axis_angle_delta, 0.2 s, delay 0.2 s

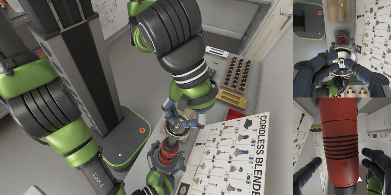R 478 -82 899, -32 94 -14, -95 -32 -1, 76, tips 0 -48 146, 12 45 147, -12 45 146. L 476 -70 1103, 0 0 -100, 100 2 0, 9, tips 0 12 145, 12 -16 147, -12 -12 146. Base. Camera 521 -265 1434, -38 47 -79, 78 63 0

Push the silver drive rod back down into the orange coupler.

right position: 0.0 0.0 0.0; gripper: 6.2; thumb: 0.0 0.7 0.0; index: 0.0 -0.8 0.0; middle: 0.0 -0.8 0.0
left position: 0.0 0.0 0.0; gripper: 2.0; thumb: 0.0 0.6 0.1; index: 0.0 -0.2 0.0; middle: 0.0 -0.6 0.1
base: 0.0 0.0 0.0
